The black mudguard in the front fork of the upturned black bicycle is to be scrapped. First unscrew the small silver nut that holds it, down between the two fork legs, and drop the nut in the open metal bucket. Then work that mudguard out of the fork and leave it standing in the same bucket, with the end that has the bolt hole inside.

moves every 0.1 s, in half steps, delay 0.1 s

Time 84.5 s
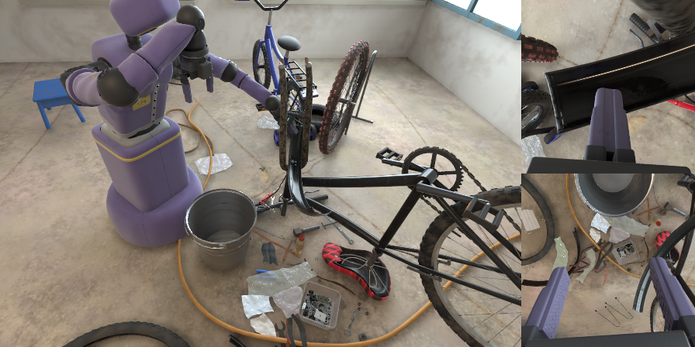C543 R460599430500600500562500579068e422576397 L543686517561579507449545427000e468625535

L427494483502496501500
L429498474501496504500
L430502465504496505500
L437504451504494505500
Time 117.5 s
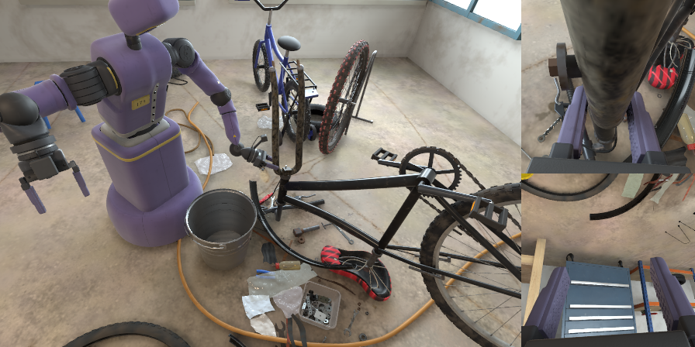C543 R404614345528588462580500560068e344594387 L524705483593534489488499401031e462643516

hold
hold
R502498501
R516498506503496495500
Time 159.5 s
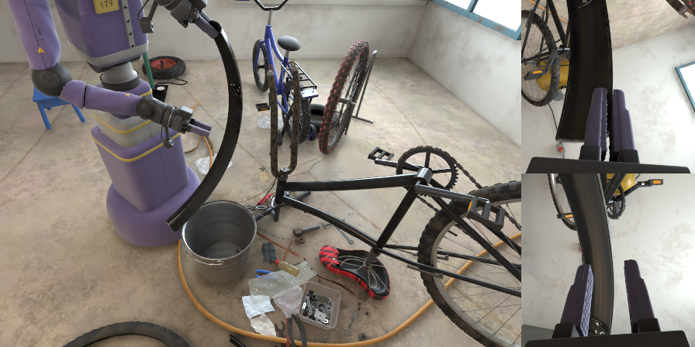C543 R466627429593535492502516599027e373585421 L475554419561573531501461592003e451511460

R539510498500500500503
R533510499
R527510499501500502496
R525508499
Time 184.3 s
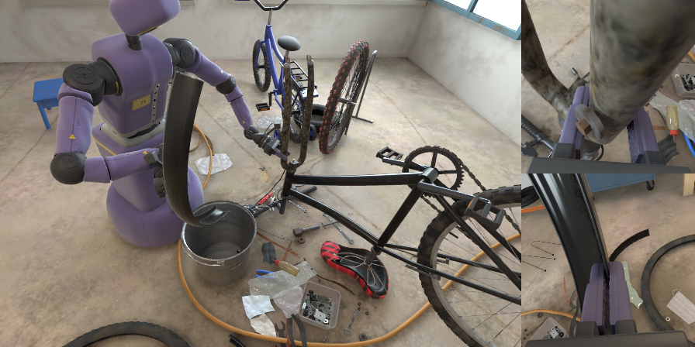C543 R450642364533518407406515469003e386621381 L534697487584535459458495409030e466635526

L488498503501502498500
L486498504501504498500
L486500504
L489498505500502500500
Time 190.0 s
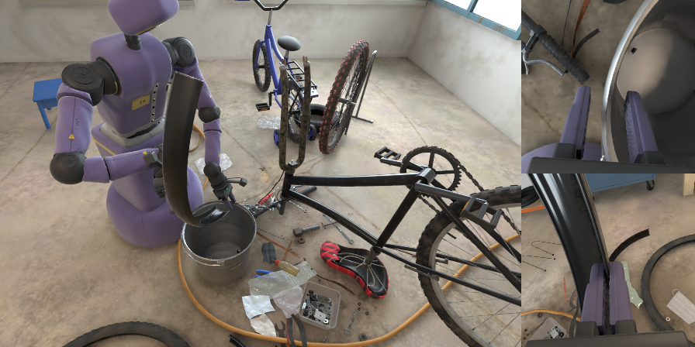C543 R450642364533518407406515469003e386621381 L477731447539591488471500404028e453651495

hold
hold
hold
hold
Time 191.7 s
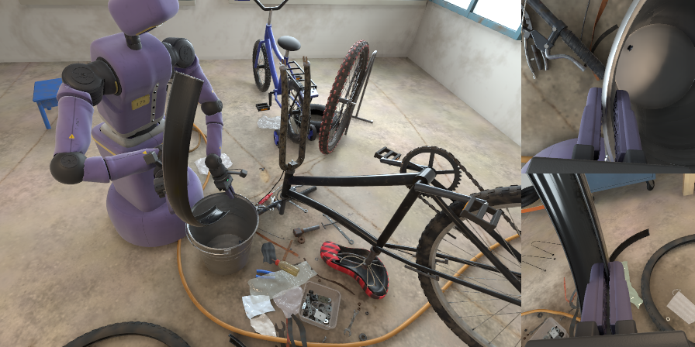C543 R450642364533518407406515469003e386621381 L477730459539591487471499404010e454650507

L501498510
hold
L499498502
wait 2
L498500501502500499518
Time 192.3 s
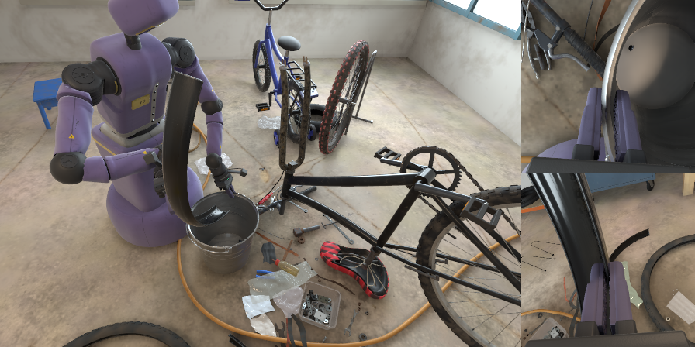C543 R450642364533518407406515469003e386621381 L477731460539591487471499404010e454650508

hold
hold
hold
L499494502
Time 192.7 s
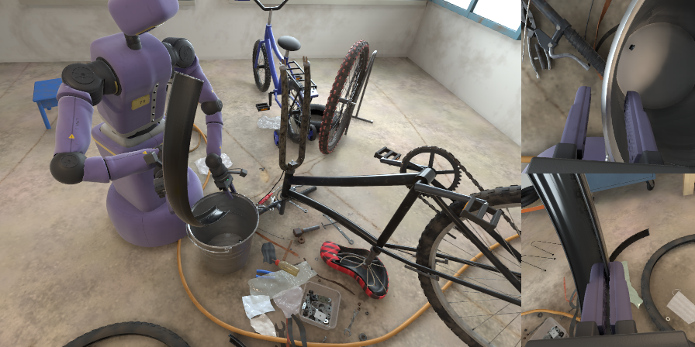C543 R450642364533518407406515469003e386621381 L477731460539591488471500404028e454650507

L491474505
L481452507e515488531
L478444512e518484535
L481440515
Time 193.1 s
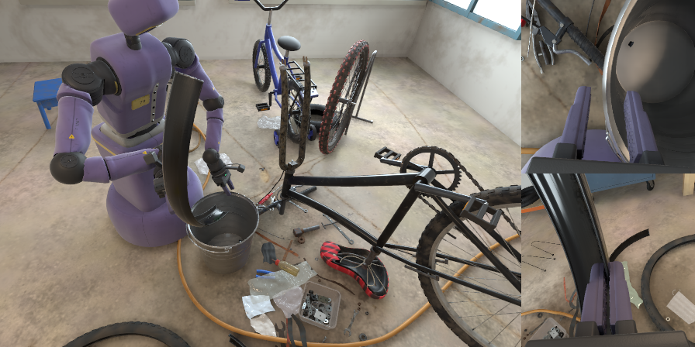C543 R450642364533518407406515469003e386621381 L474724461539591488471500404028e455648512

L488434524
L494436531
L499460521
L500486508
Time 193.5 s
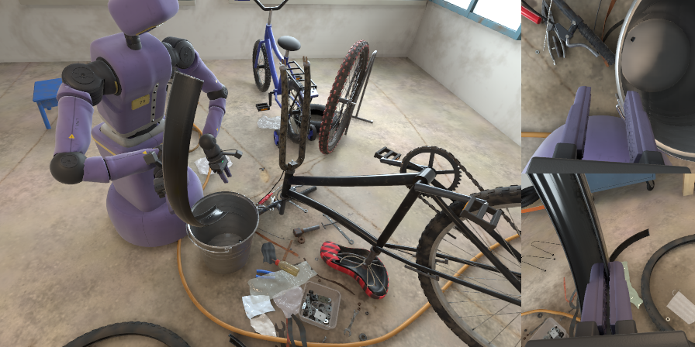C543 R450641364533518407406515469003e386621381 L472710467539591488470500404028e459642522

hold
hold
hold
L504494493495502497500
L516482469487510491500
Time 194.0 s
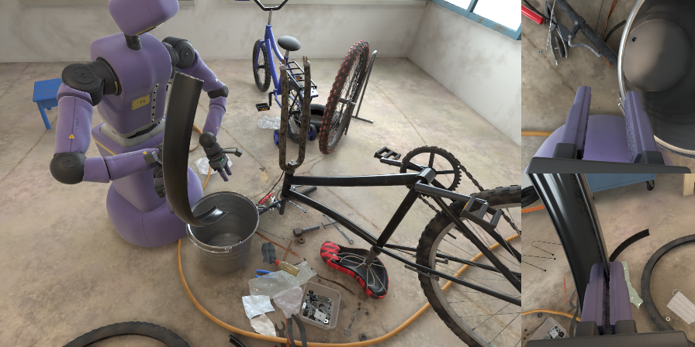C543 R450642364533518407406515469003e386621381 L472710466539591486470499405028e459642523

L530466436479520483500
L542444404468528474500
L551414374456540462500
L551378351449552450500e530494465
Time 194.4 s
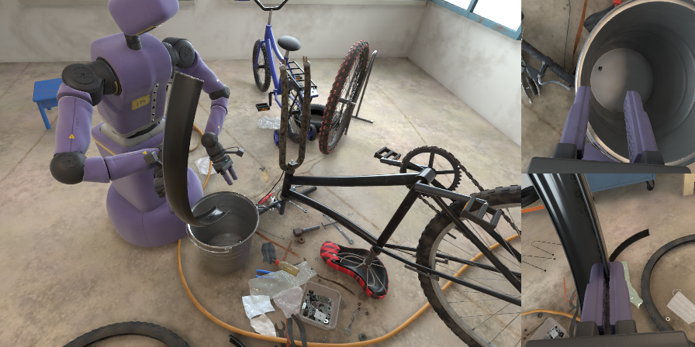C543 R450642364533518407406515469003e386621381 L481698446550576458449486415028e462643518

L539340338445564436500e536490457
L514306339443574422500e535486453
L480280352446580407500e536482449
L445270374450582391500e539476444
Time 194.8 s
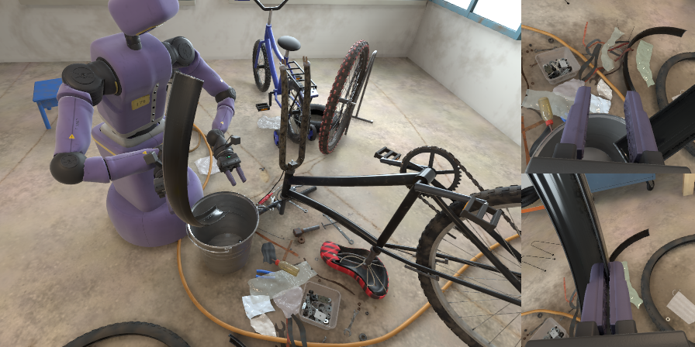C543 R450641364533518407406515469003e386621381 L485658411541521411409502459028e470639509

L415278401456582377500e541468437
L399304426464578369500e540458433
L403338448474568366500e539448429
L425372460486554373500e536436428
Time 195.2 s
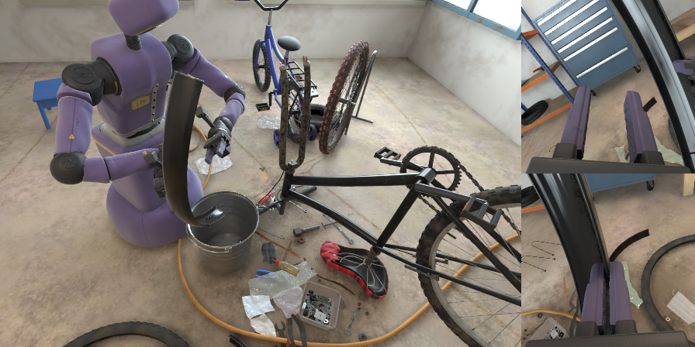C543 R450641364533518407406515469003e386621381 L469621394490484402429570496028e477632499

L456392468494540386500
L481400474500528401500
L495404483507520411500e515404440
L504406491510514416500e504404447
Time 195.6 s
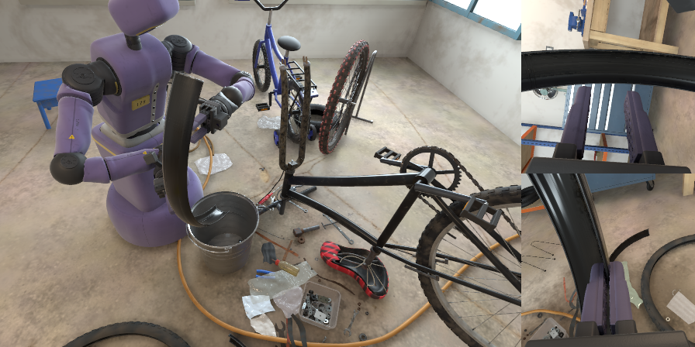C543 R450642364533518407406515469003e386621381 L461598387456506410503600505028e485614484

L507408502510510423500e499400457
L508410512512504428500e491400467
L508412521513500434500e482406474
L507416527515496440500e476410482
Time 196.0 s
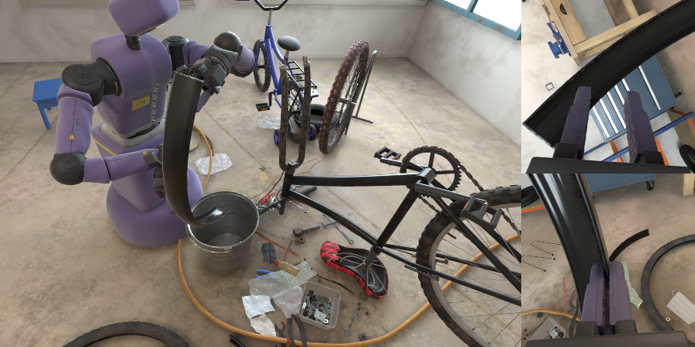C543 R450642364533518407406515469003e386621381 L463578387464538415558581512028e486592476

L505424532513494449500e474422487
L501432535513494457500e471430493
L501442535511494464500e474444495
L498452532509494471500
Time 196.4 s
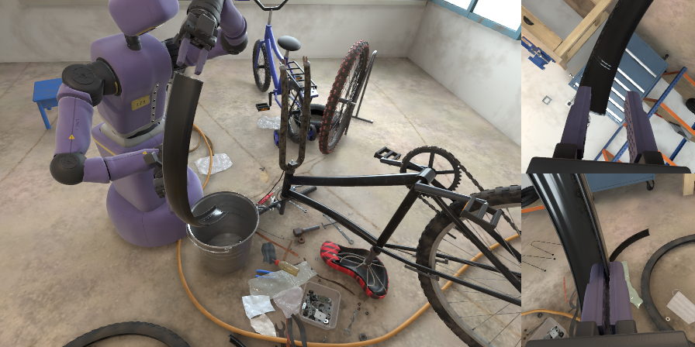C543 R450642364533518407406515469003e386621381 L464562394485557419582553521028e480573473

L497462528506494478500
L498474521506496484500
L499484513
L500494506501498498500
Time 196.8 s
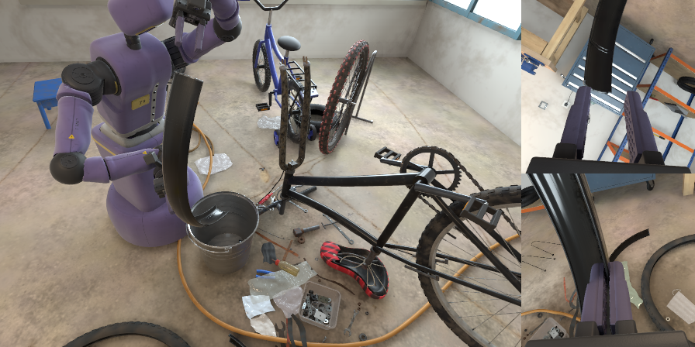C543 R450642364533518407406515469003e386621381 L464555399496563422588538527028e476565474

hold
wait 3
L497500505
hold
hold
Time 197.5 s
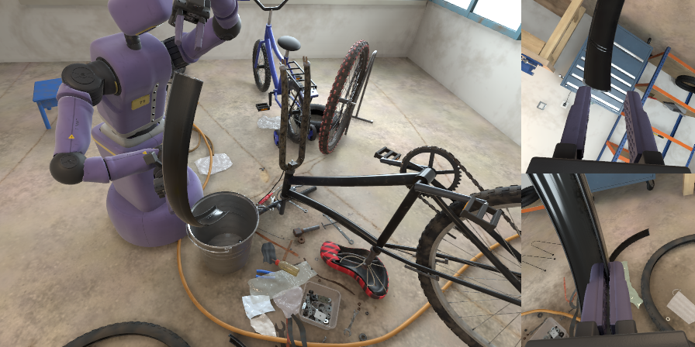C543 R450642364533518407406515469003e386621381 L463554399497563422588538527028e475564474

hold
L499502480499500502500
L496506455499500504503
L494508448
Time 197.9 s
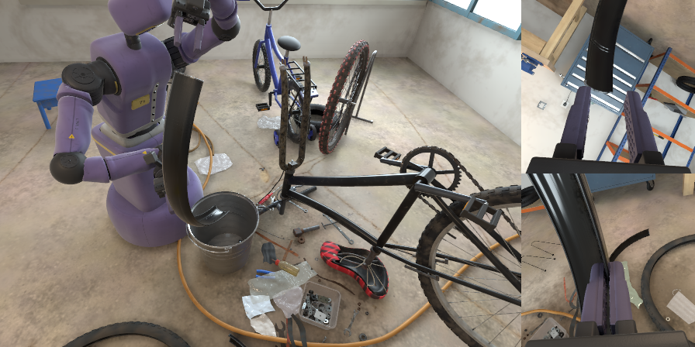C543 R450641364533518407406515469003e386621381 L463555396496562422588539527028e474564473

L494506448499500502500
L495506450499500504495
L498506453
L496502472
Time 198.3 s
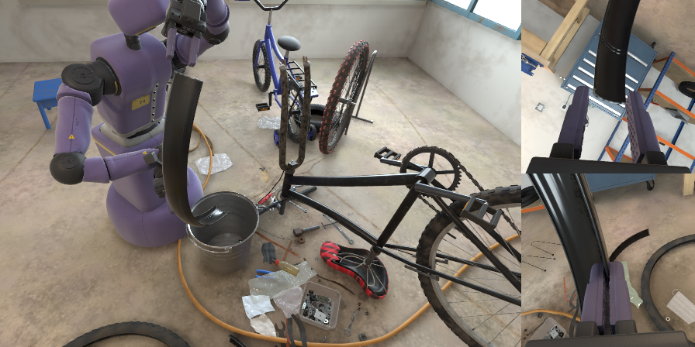C543 R450642364533518407406515469003e386621381 L463557382494563423587542527026e465563462

hold
L499498504
hold
hold
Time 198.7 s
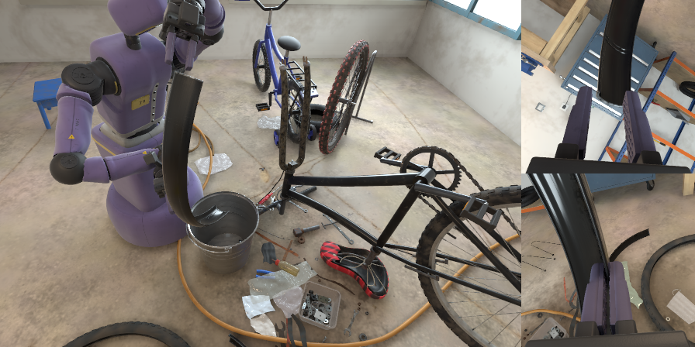C543 R450642364533518407406515469003e386621381 L462557381495563422587541527026e464563461

hold
R499498504 L497506490500500500503
R500498506 L494514477502500499497
R500498508 L493518475
R500498508 L494520479
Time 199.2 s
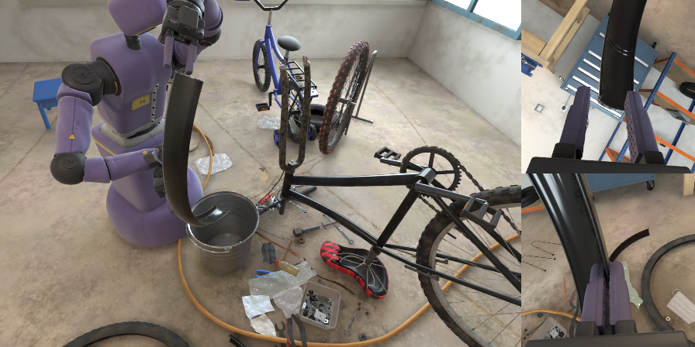C543 R450642364533518407406515469003e387621381 L462559378495563423587541528029e461563459

R501500510 L495522483
R501500510 L496522486
R500498508 L498522486
R500498506 L499522488
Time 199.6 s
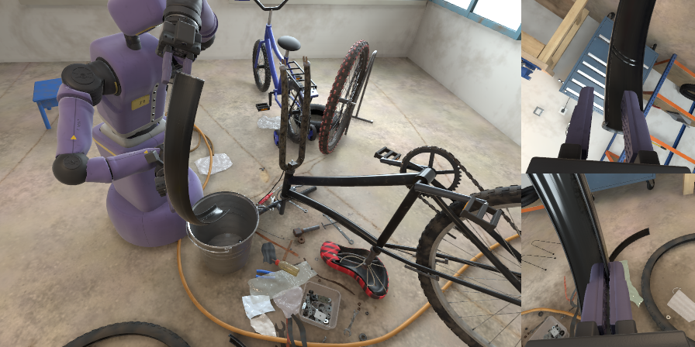C543 R450642366533518407406515469003e387622382 L461563372495563423587541528023e459565456

R500498506 L496512495500498500503
hold
R499496502 L498500507500500500497
hold
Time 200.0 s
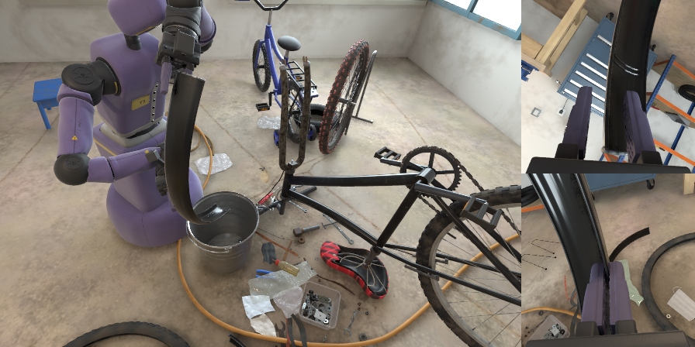C543 R450642366533518407406515469003e388622382 L461566370495564423587541529026e457566454

hold
hold
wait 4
R501496504 L498500507
L498500509
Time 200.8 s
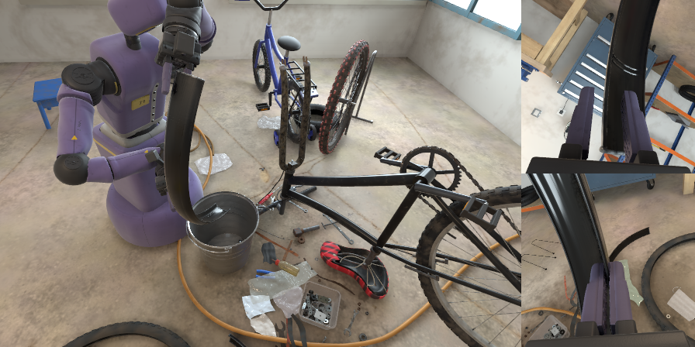C543 R450642366533518407406515469003e388622382 L461566370495564423587541528022e457566454

hold
hold
hold
L497500505500500500478
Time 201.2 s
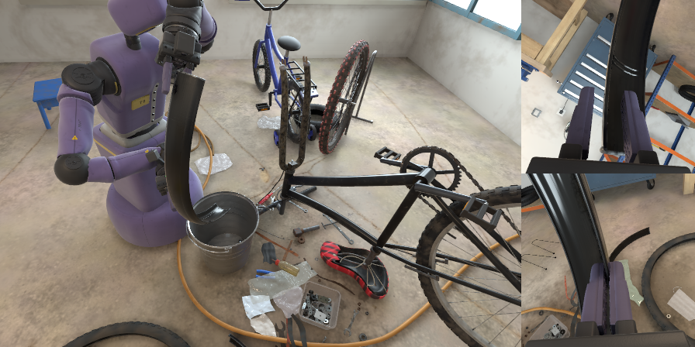C543 R450642366533518407406515469003e388622382 L461566370495564423587541528022e458566454

hold
L498500507
hold
hold
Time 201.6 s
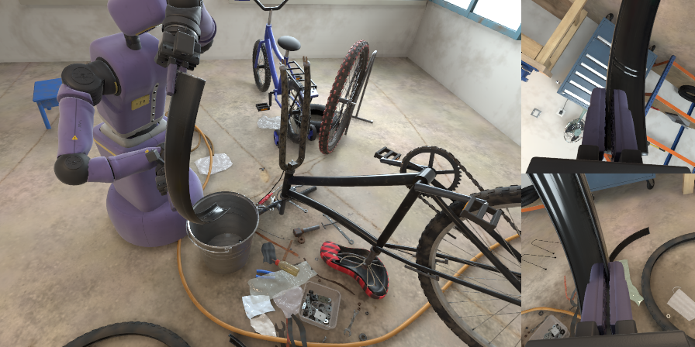C543 R450642366533518407406515469003e388622382 L461566370495564423587541529005e458566454

hold
R499498502500500500521
hold
hold
hold
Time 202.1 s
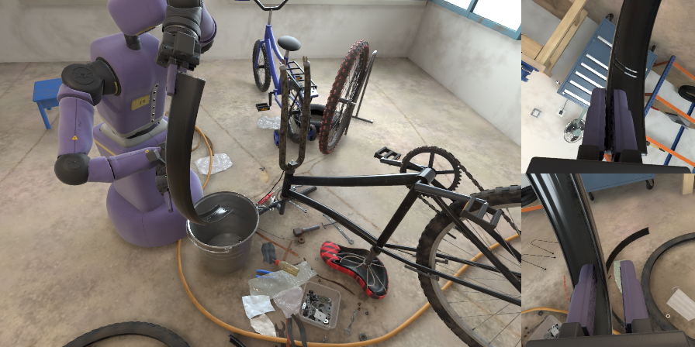C543 R450642366533518407406515470024e388622382 L461566370495564423587541529005e458566454

hold
hold
R496494524500492500500
R491490544500484500500
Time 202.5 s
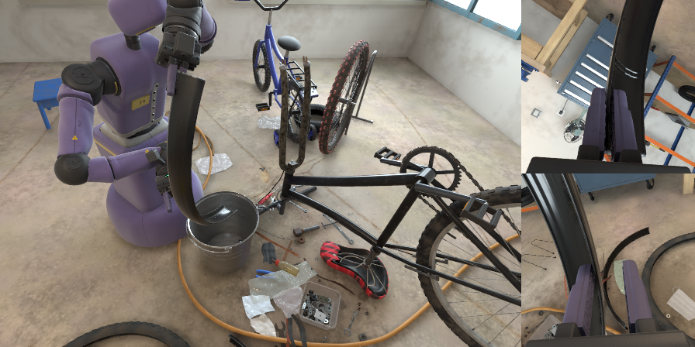C543 R450642368535518408407515467024e388622382 L461566370495564423587541528005e458566454

R487490545501480502505
R487494535502478506500
R484504519503476512500
R481510507505476517506
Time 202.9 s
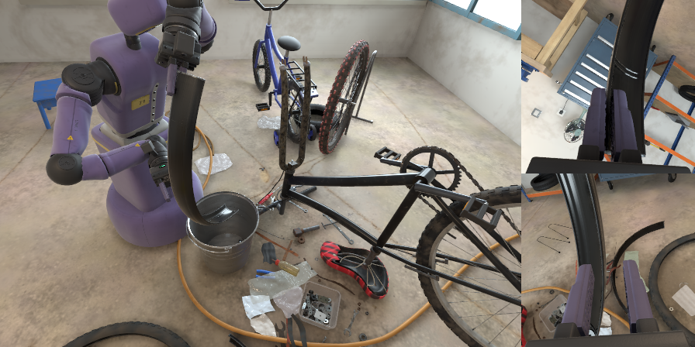C543 R447641375547520414412513455029e384622381 L461566370495564423587541528005e458566454

R479514498506474523500
R478516494507472525500
R477518492509472525500
R477518492509474525505
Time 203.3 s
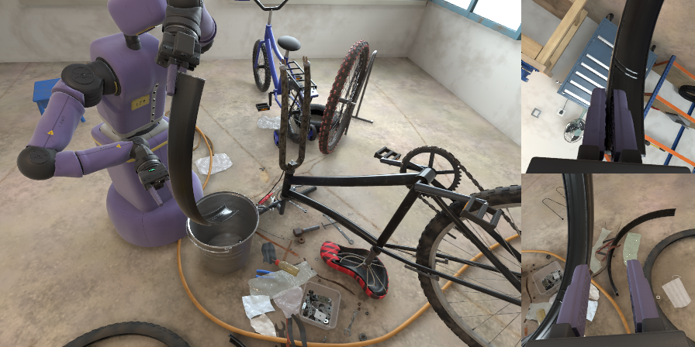C543 R443645374559534426422501438031e372615379 L461566370495564423587541528005e458566454

R475516492509474525500
R475516492509472525500
R475516492507472525500
R475518492507472525504
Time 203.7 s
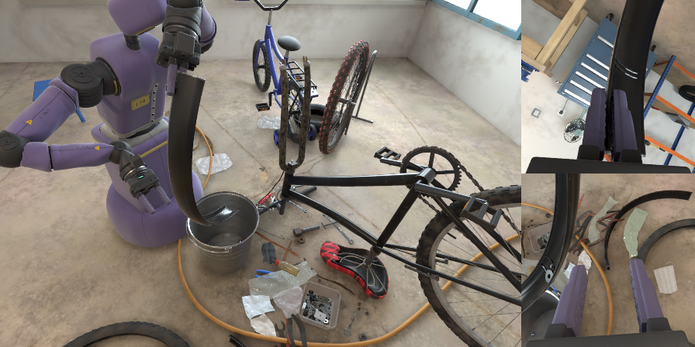C543 R438649372564550442437492423036e360607380 L461566370495564423587541528005e458566454

R474516488508472521500
R474510482506472515506
R478500473504472501500
R481492460503472489506
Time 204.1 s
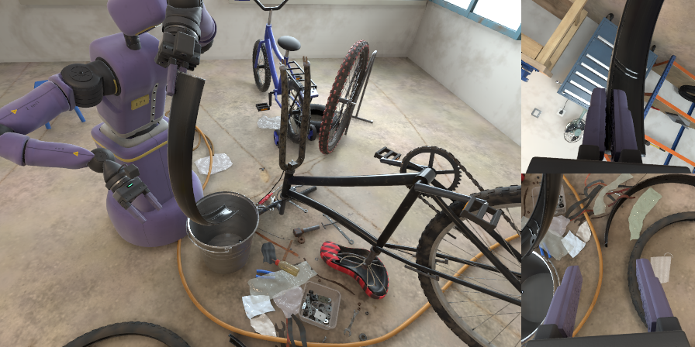C543 R432652368568561459456488411046e350600383 L461566370495564423587541528005e458566454

R481486451502472483500
R480482449502472479505
R481480447501470475500
R481480447501470473506
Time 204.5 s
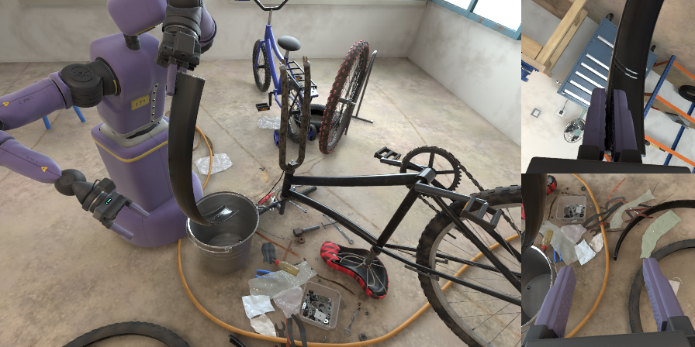C543 R428649357583551476475495403057e344596387 L461566370495564423587541528005e458566454

R481480447501472475500
R479480448501472475505
R479480448502470477500
R481482453502472477500
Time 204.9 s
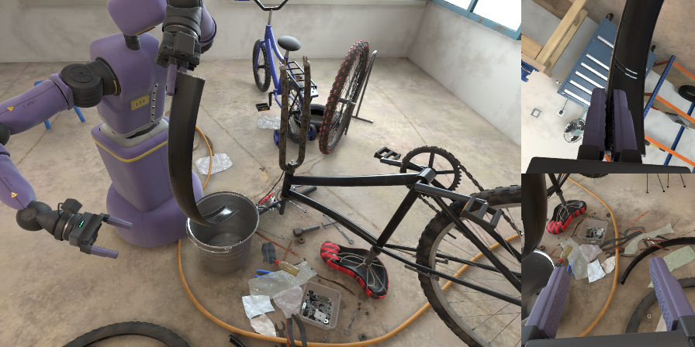C543 R424646344594534496496499400068e348599385 L461566370495564423587541529005e458566454

R487488475500484485500e543536482
R496494495
hold
hold
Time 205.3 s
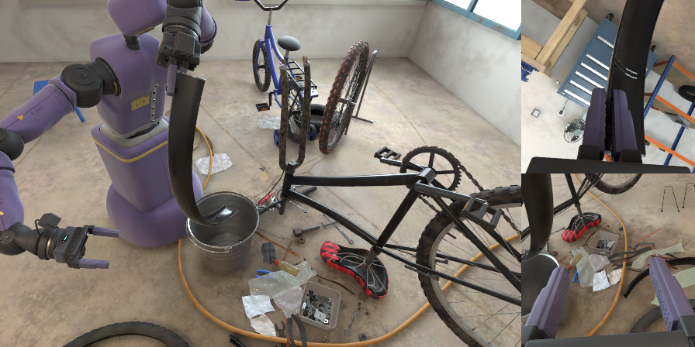C543 R422644339596526506506500400068e355604381 L461566370495564423587541528005e458566454

hold
hold
L512508513498508501500
L529516521498516501500
L535520523498518501500
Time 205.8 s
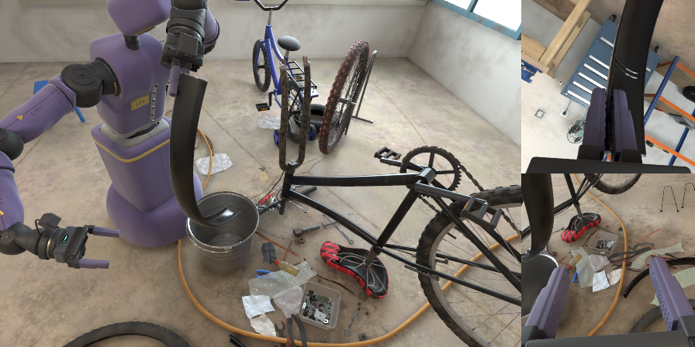C543 R422644339596526506506500400068e355604381 L464568372490563423588542523005e462568456

L531520523498516501500
L527522524498516501500
L527524524498518501500
L527526524498518501500
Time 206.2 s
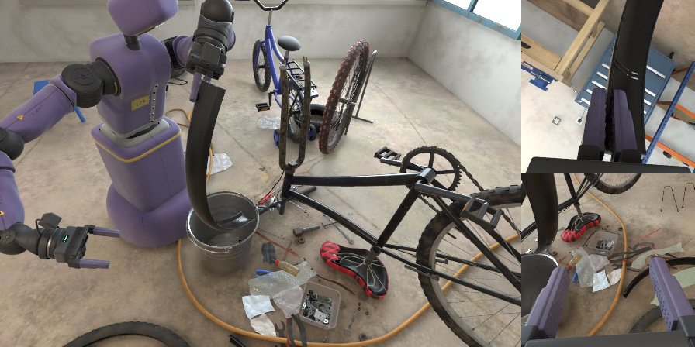C543 R422644339596526506506500400068e355604381 L471572375481562424590542512005e468572458

L527528522499516498500
L522530521499516498500
L520532519498516499500
L517536518498514501500
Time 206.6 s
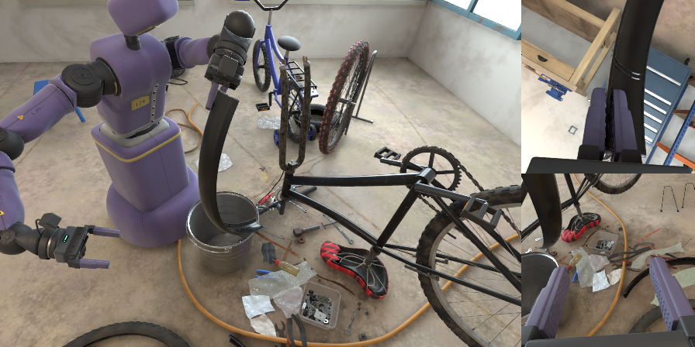C543 R422644339596526506506500400068e355604381 L477579378472561426591541499004e472577460

L515538517500512500500
L510538514499512498500
L509540512499512498500
L507542511499510498500
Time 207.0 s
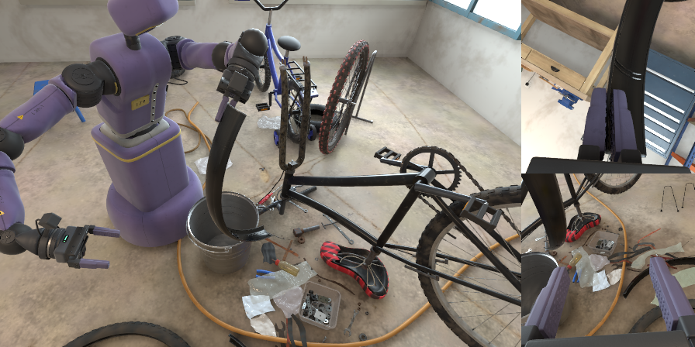C543 R422644339596526506506500400068e355604381 L480588380465561429591541490004e475582461

L505542509499508498500
L502542508498508499500
L502542506498510499500
L502544506499508498500
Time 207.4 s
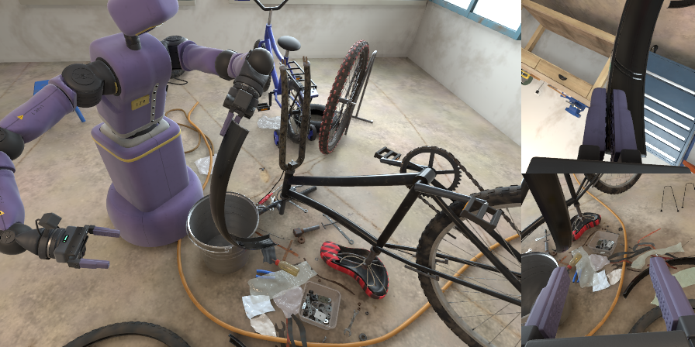C543 R422644339596526506506500400068e355604381 L482598381461560431590540483004e477588462

L500544506499508498500
L498542507499508496500
L498542507497506497500
L498542507497506497500
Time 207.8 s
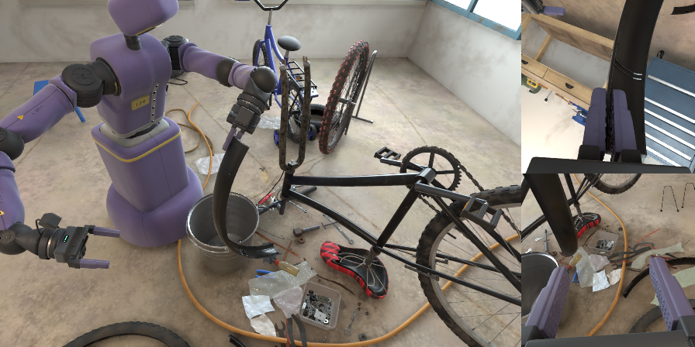C543 R422644339596526506506500400068e355604381 L482609381457561433590537477004e477595462

L498542507498506499500
L498542507497506497500
L498542507497506497500
L496542507497506497500
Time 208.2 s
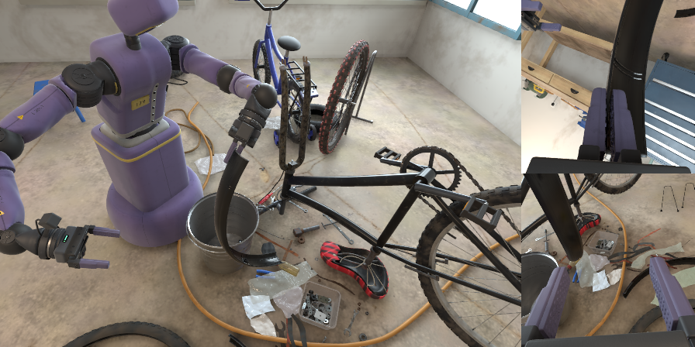C543 R422644339596526506506500400068e355604381 L482618381455560434589535472004e477599462

L496542509497506497500
L496542509496506495500
L496542509496504495500
L495540512495504495500
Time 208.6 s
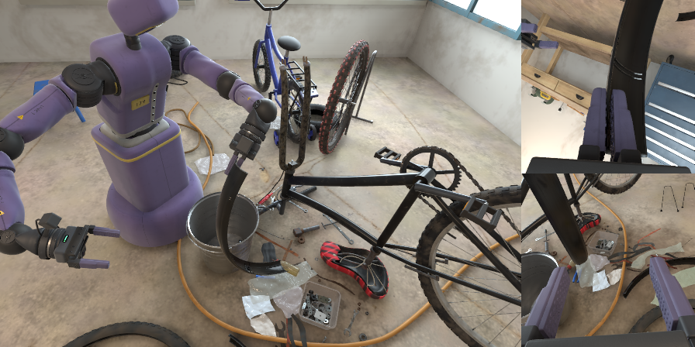C543 R422644339596526506506500400068e355604381 L482629382454560434589532467004e477606463

L495540512495506495500
L495540512495506495500
L495540512497504497500
L495540514496504495500
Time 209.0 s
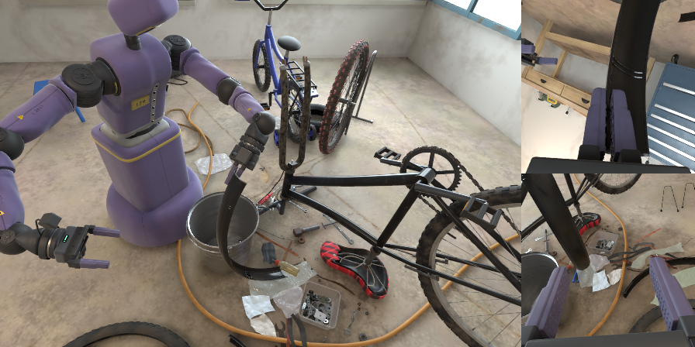C543 R422644339596526506506500400068e355604381 L482639383453559434588528463004e476612464

L495538514495504495500
L497522511
hold
hold
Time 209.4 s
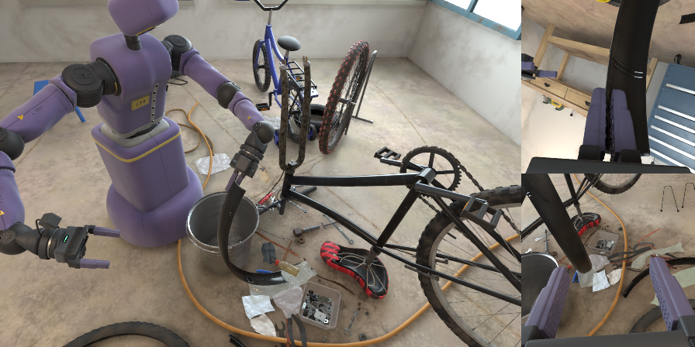C543 R422644339596526506506500400068e355604381 L482645384453559434588526461004e476615465

hold
L497496505
hold
L496500507498502499500
L496506509497504497500
L499506511499506496500
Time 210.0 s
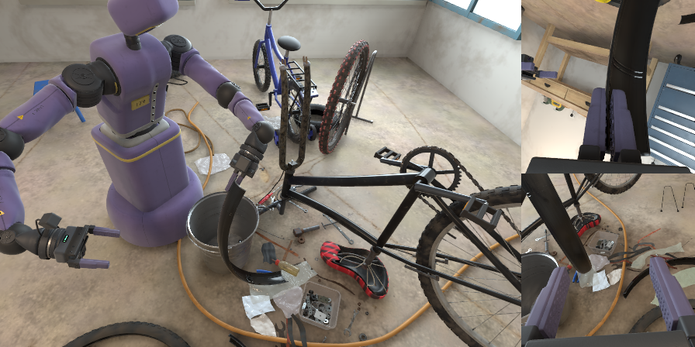C543 R422644339596526506506500400068e355604381 L481645384453559434588525459004e476615465

L499506511499506496500
L496506509497504497500
L497506511497504497500
L497506511497506497500
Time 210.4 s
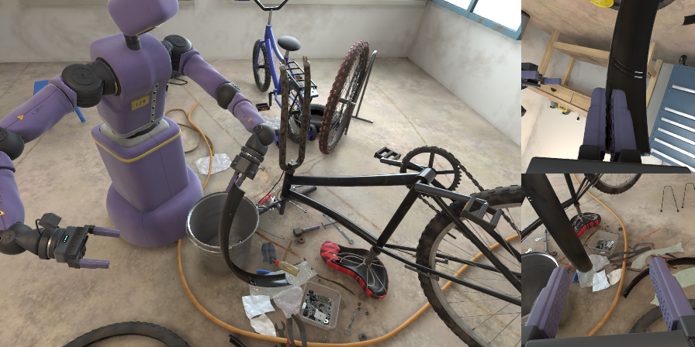C543 R422644339596526506506500400068e355604381 L482648385452559435587523456004e475616465

L497508511499504496500
L496506509499504496500
L499506511497504497500
L496502509497504497500
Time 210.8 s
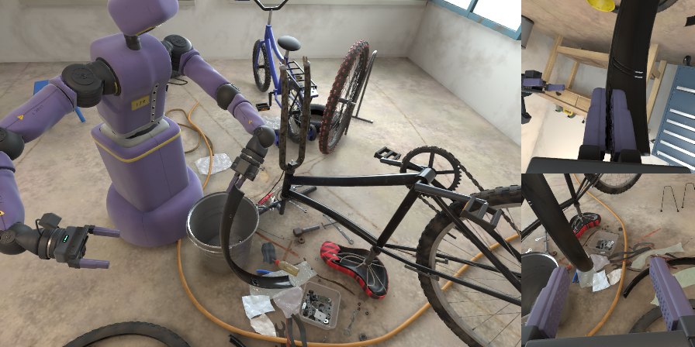C543 R422644339596526506506500400068e355604381 L482650387451560437586520452004e475616465

hold
L497494505
hold
hold
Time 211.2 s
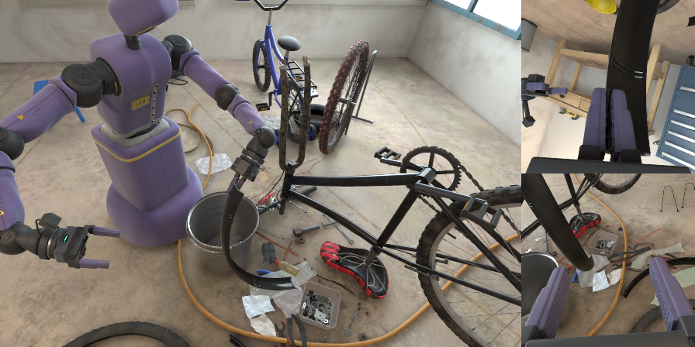C543 R422644339596526506506500400068e355604381 L482651387451560437585519451004e475616465

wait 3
L495494504
L495492504
hold
hold
